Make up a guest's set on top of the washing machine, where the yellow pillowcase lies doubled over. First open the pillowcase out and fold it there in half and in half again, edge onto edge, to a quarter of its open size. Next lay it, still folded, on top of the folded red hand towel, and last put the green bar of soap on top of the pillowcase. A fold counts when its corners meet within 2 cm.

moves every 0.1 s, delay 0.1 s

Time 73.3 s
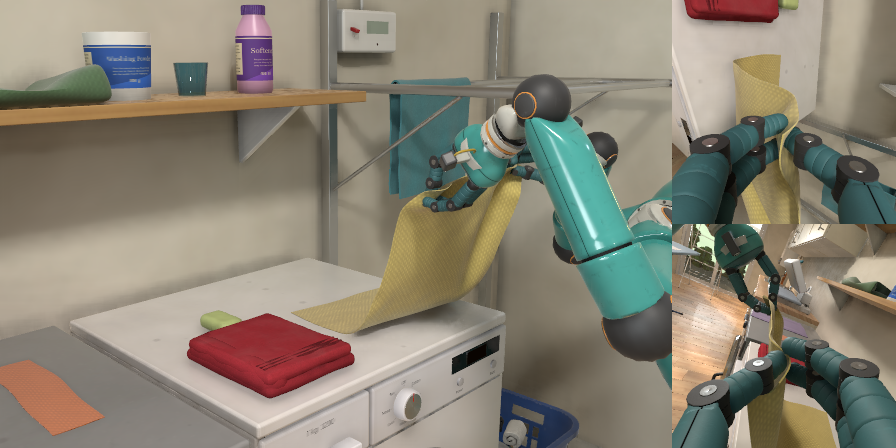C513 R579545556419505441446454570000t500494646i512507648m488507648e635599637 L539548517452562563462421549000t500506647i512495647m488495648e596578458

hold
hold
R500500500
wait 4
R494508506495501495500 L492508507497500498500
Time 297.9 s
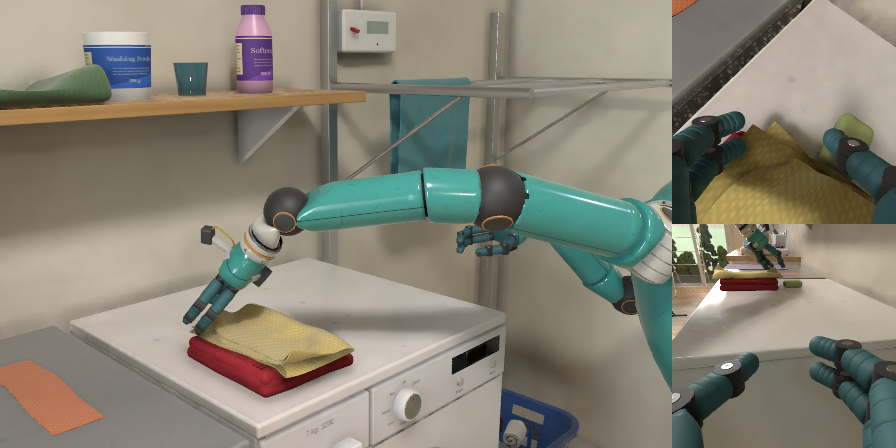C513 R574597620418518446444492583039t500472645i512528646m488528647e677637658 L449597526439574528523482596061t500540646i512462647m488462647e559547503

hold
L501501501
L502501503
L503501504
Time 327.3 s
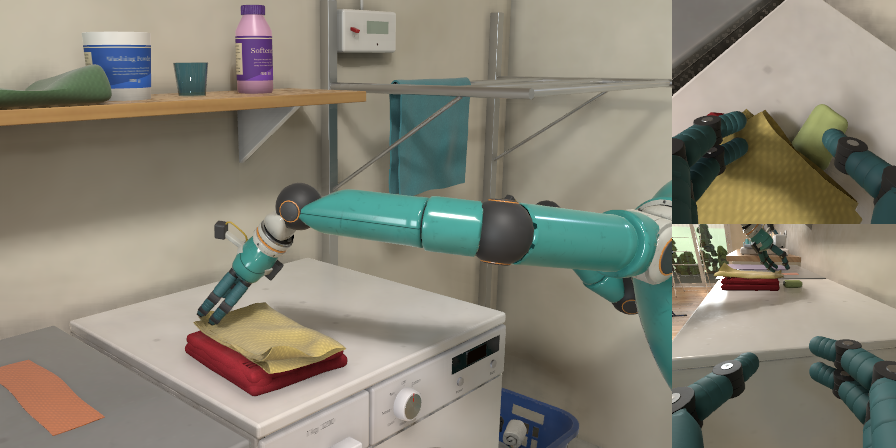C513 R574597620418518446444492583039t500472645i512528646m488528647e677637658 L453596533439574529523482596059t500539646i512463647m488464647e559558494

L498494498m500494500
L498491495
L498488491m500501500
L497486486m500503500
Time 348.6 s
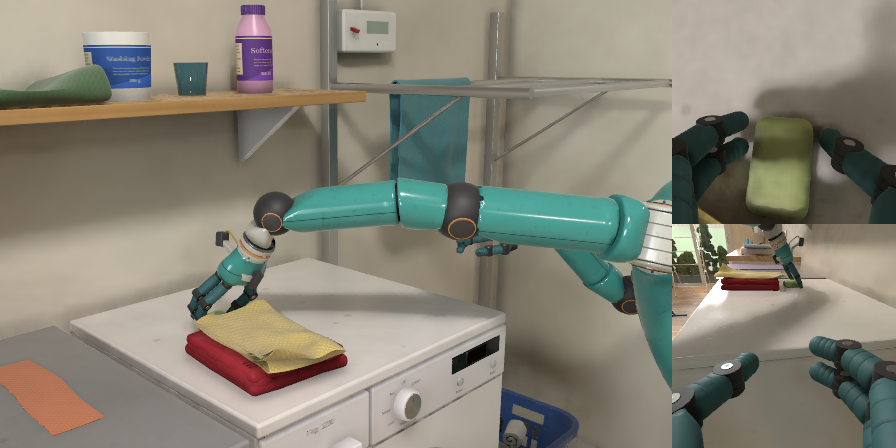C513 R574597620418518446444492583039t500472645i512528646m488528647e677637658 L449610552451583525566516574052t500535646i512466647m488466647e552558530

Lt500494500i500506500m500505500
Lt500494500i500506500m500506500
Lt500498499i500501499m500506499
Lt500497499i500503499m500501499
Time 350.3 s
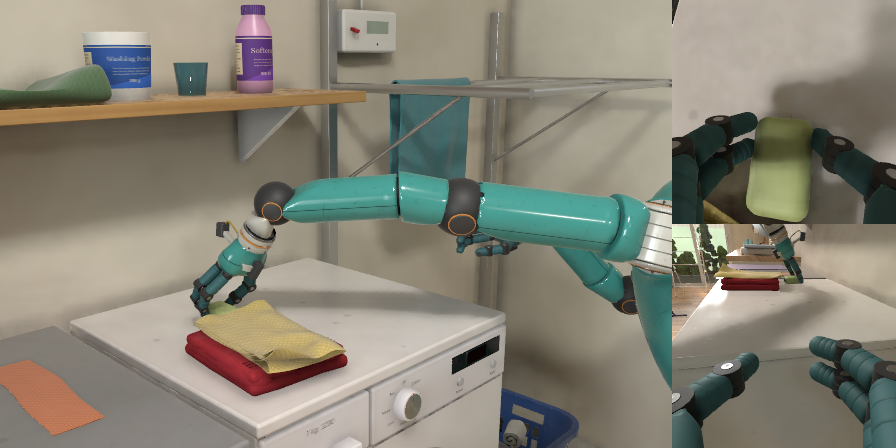C513 R574597620418518446444492583039t500472645i512528646m488528647e677637658 L449603554451583525566516574040t500528645i512471646m488471646e552556531

L502468499
L504466496
L505470496500501500500
L503481497
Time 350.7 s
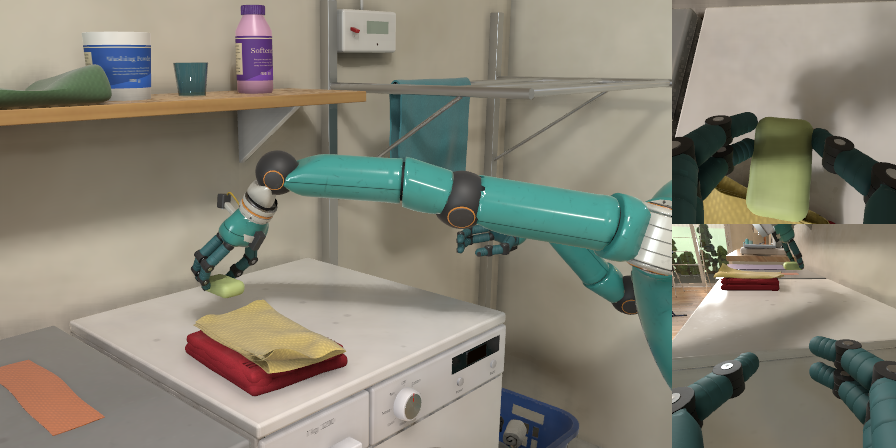C513 R574597620418518446444492583039t500472645i512528646m488528647e677637658 L450589553451583526566516573040t500528645i512471646m488471646e553552532

hold
L500500500
hold
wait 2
L502499491e505483484
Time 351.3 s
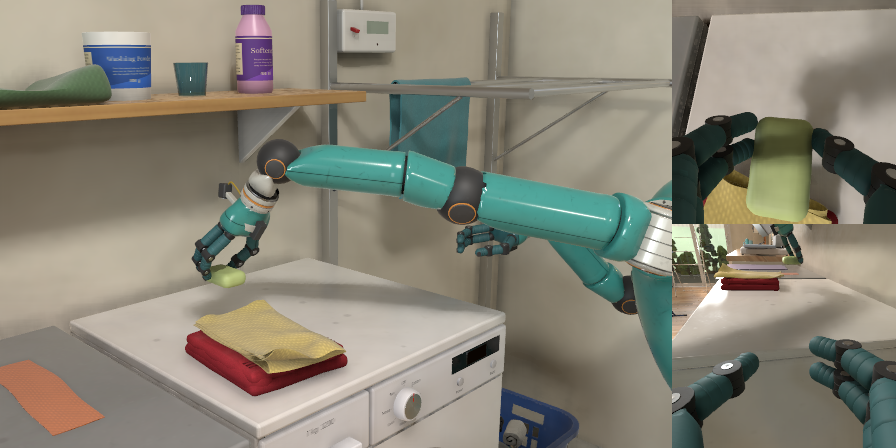C513 R574597620418518446444492583039t500472645i512528646m488528647e677637658 L450588552451583526566516573040t500528645i512471646m488471646e553552532

L506499484
L510499481
L510500483
L512501478500501499500e508494462
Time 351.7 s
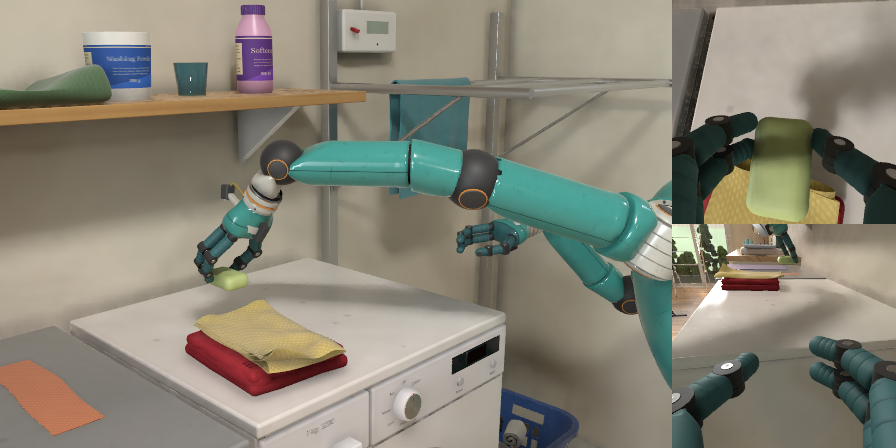C513 R574597620418518446444492583039t500472645i512528646m488528647e677637658 L453587546451583526566517573040t500528645i512471646m488471646e557541519

L518501468e510504445
L522501461500502499500e512519436
L522501462
L521501462499502499500
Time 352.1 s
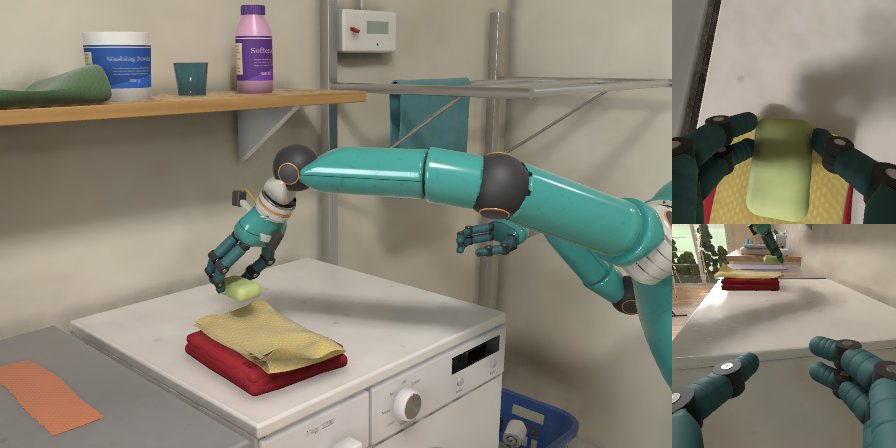C513 R574597620418518446444492582039t500472645i512528646m488528647e677637658 L461587533452583528568516571040t500528645i512471646m488471646e562549494

L521502464
L518504467
L513509476
L508514486
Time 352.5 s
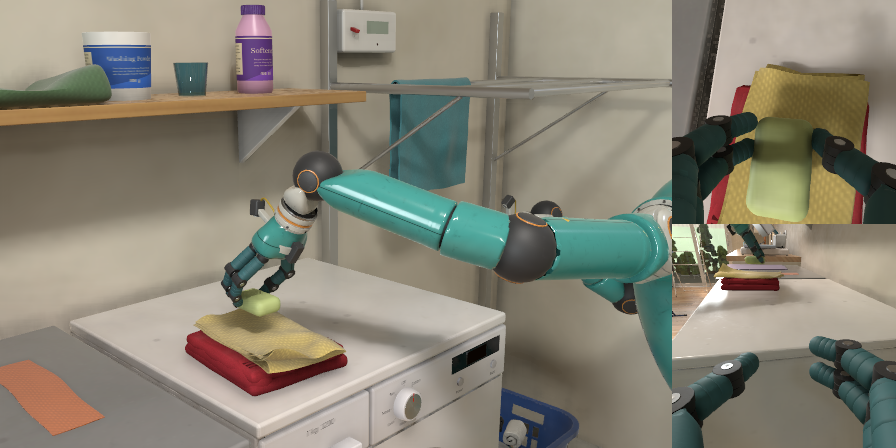C513 R574597620418518446444492583039t500472645i512528646m488528647e677637658 L469588519452583528569516570040t500528645i512471646m488471646e566564482

L504516494500501500500
L501515498
L500512499
L501509499
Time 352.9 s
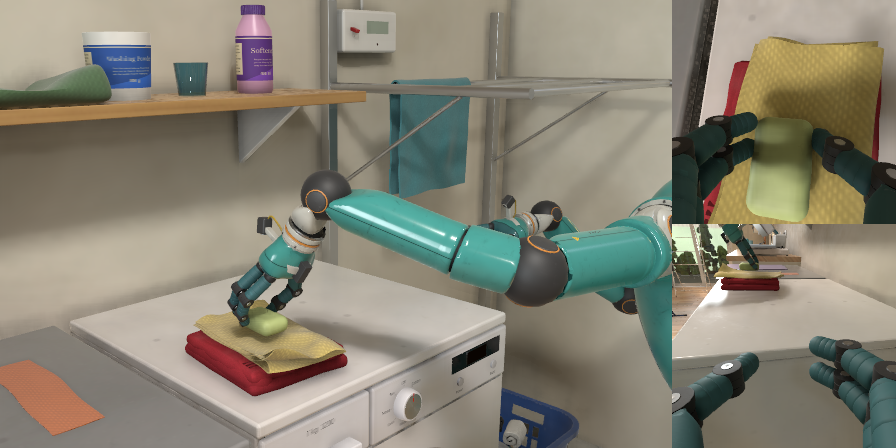C513 R574597620418518446444492583039t500472645i512528646m488528647e677637658 L471595516452583528570516570040t500528645i512471646m488471646e568568480

L501509500
L500507500
hold
hold
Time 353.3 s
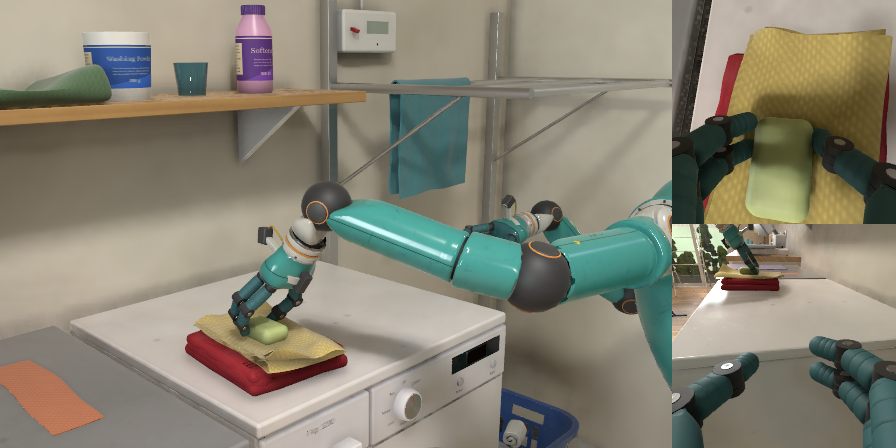C513 R574597620418518446444492583039t500472645i512528646m488528647e677637658 L471597517452583528570517570039t500528645i512472646m488472646e568569479

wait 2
Lt500494499i500504500m500504500
L500502499t500499500i500501500m500500501
Lt500502500i500499500m500499500
Lt500503500i500497500m500498500
Lt500504500i500496500m500496500
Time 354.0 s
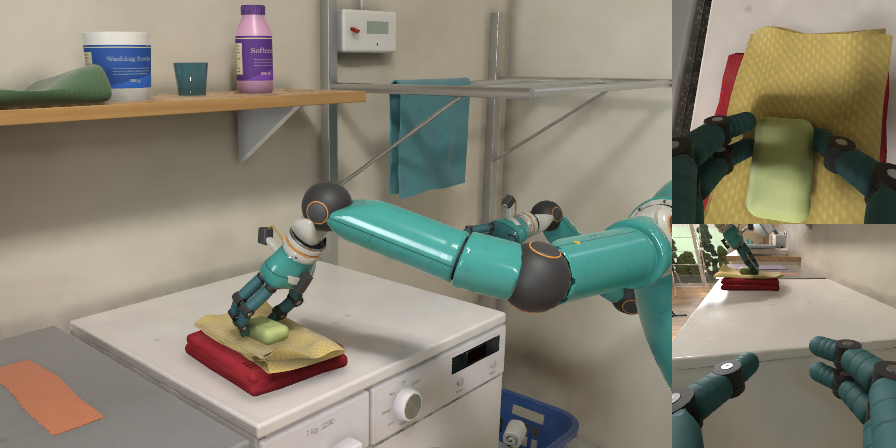C513 R574597620418518446444492583039t500472645i512528646m488528647e677637658 L471598516452583528570516570044t500531646i512469647m488470647e568570479

Lt500508500i500492500m500492500
Lt500508500i500494500
hold
L500498500
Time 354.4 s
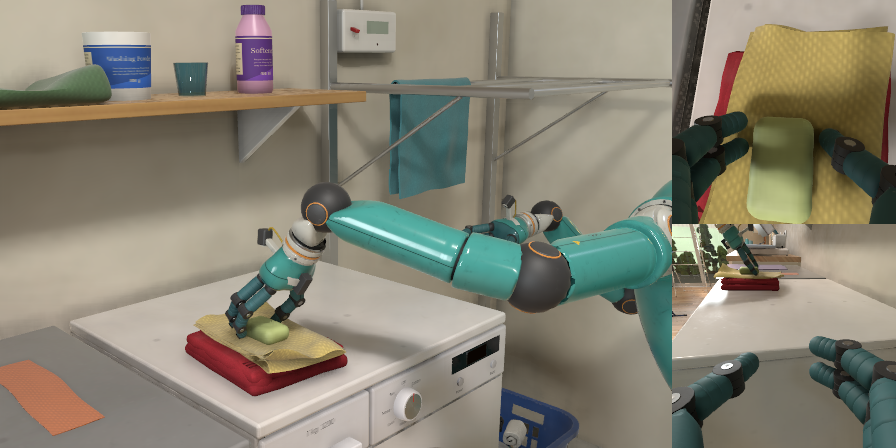C513 R574597620418518446444492583039t500472645i512528646m488528647e677637658 L471598516452583528570516570058t500538646i512463647m488463647e568570479

L500491500
L500484500
L500481501
L499480501
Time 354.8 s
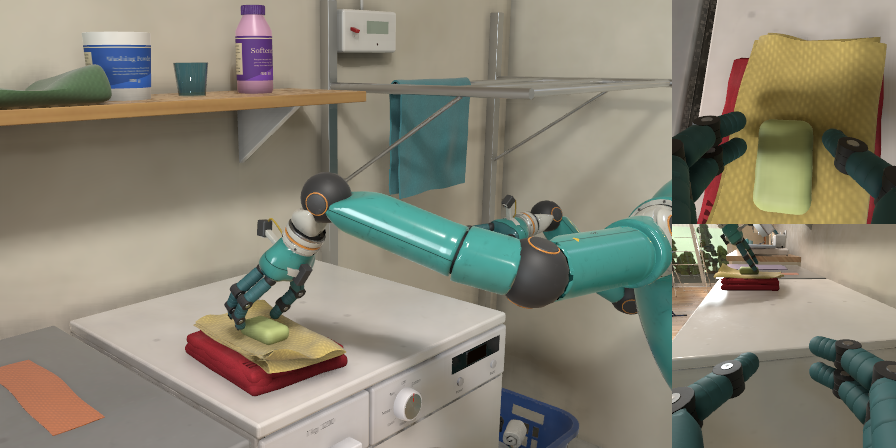C513 R574597620418518446444492583039t500472645i512528646m488528647e677637658 L471592516452583528570516570060t500539646i512463647m488462647e567567480

L495481502
L491483505
L485489508
L480492511
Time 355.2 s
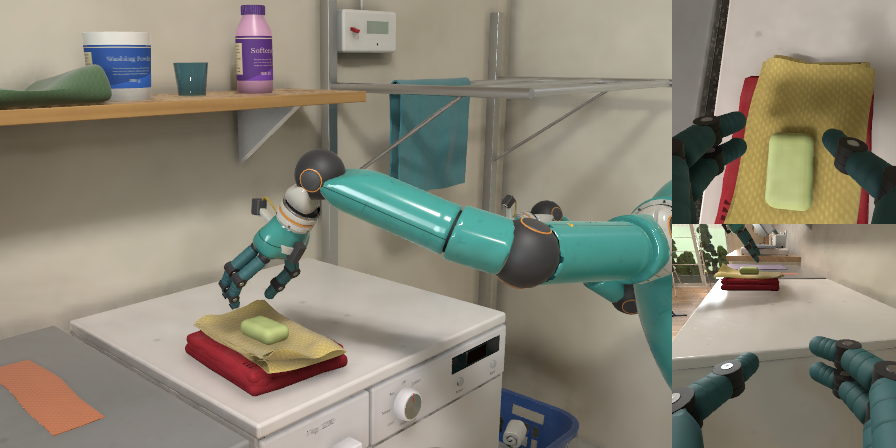C513 R574597620418518446444492583039t500472645i512528646m488528647e677637658 L467585518453583528570516570060t500539646i512463647m488462647e564560486

L479493510
L482493507
L484494504
L485494506500500501500
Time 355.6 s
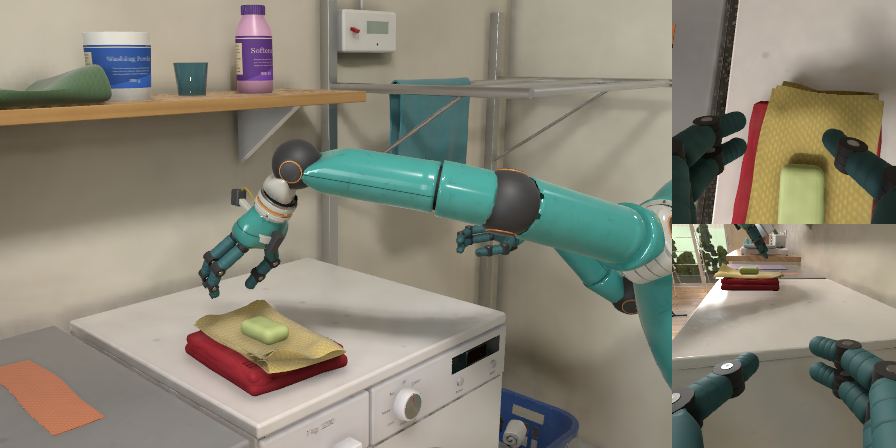C513 R574597620418518446444492583039t500472645i512528646m488528647e677637658 L459583521453584528570516570060t500539646i512463647m488462647e561544500

L490496507
L496499504501500501500
hold
hold
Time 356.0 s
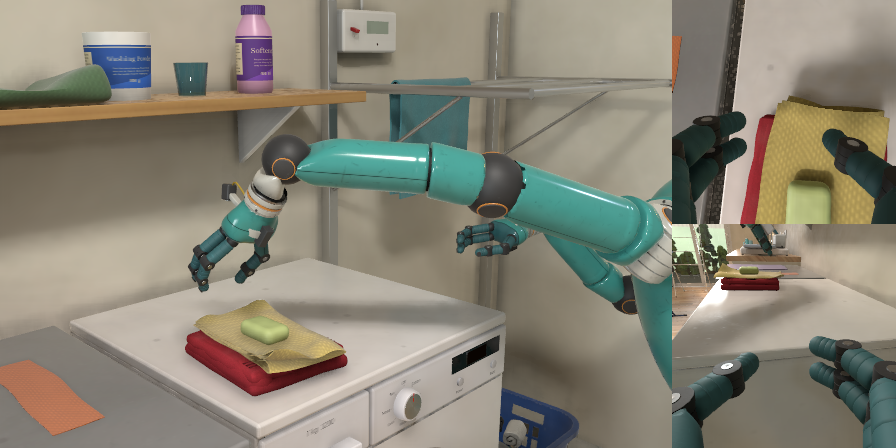C513 R574597620418518446444492583039t500472645i512528646m488528647e677637658 L457582523452583528569517570060t500539646i512463647m488462647e559543506

L507501505500500499500
L513503511e508505472
L514502514e506513471
L513501514
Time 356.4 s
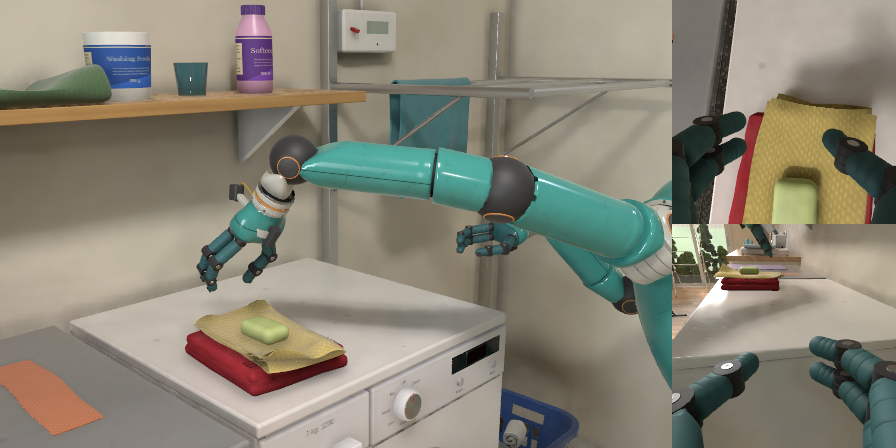C513 R574597620418518446444492583039t500472645i512528646m488528647e677637658 L461583527452583528570516570060t500539646i512463647m488462647e562546498

L519502520500500499500
L525501526
L528499527
L529499527499499500500
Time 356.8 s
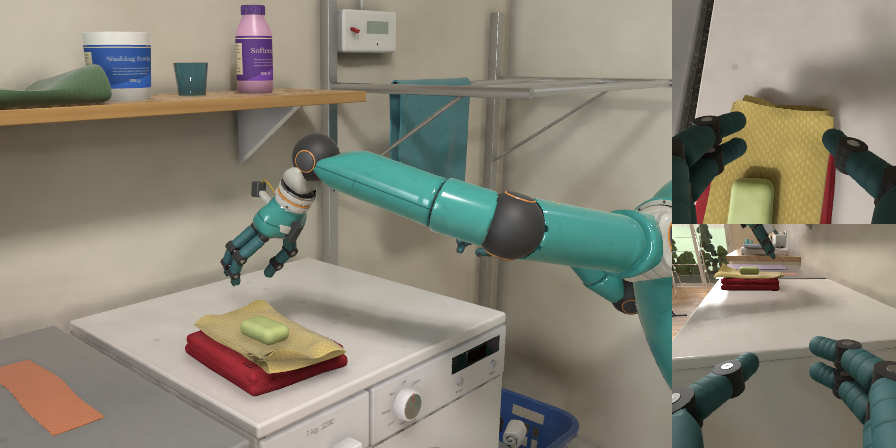C513 R574597620418518446444492583039t500472645i512528646m488528647e677637658 L471582537452583529570516570060t500539646i512463647m488462647e562557489

L521500519
L509500508500500500500
hold
hold
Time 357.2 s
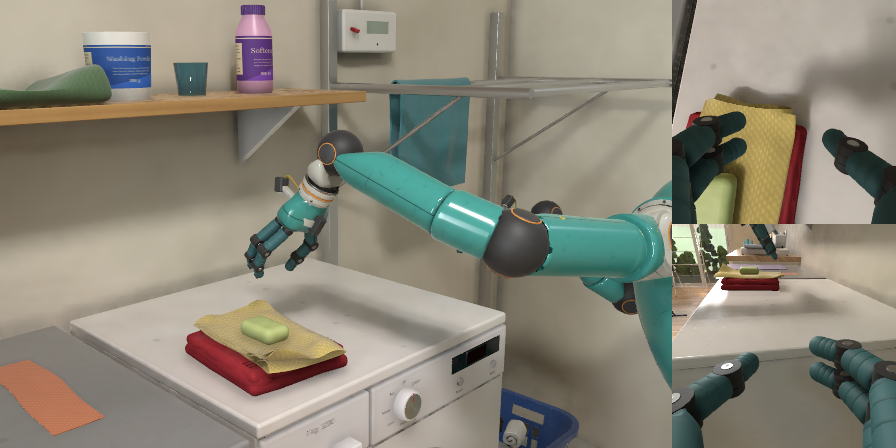C513 R574597620418518446444492583039t500472645i512528646m488528647e677637658 L476582542452583528569517570060t500539646i512463647m488462647e563560487

hold
L518498508502500502500t500501500i500498500m500498500
L536495514504499505500t500504500i500495500m500496500
L543493514506498507500t500509500i500490500m500490500
